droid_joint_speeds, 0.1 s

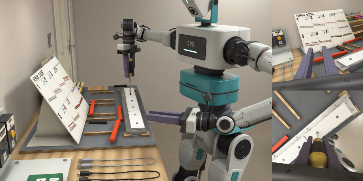R joints 90 82 -71 134 -76 104 123, 301 -322 150, 0 0 -100, -94 -35 0, 29. L joints -1 82 -35 119 -135 -27 17, 465 213 130, 69 -72 0, -72 -69 0, 24. Torso joints 401. Base. Camera 972 1128 531, -42 -86 -28, -90 44 -1

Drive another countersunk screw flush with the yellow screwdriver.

[0.02, -0.04, 0.04, 0.00, 0.02, 0.04, -0.23, 0.85, 0.00, 0.00, 0.00, 0.00, -0.01, 0.00, 0.01, 0.81, 0.000, 0.000, 0.000, 0.00]
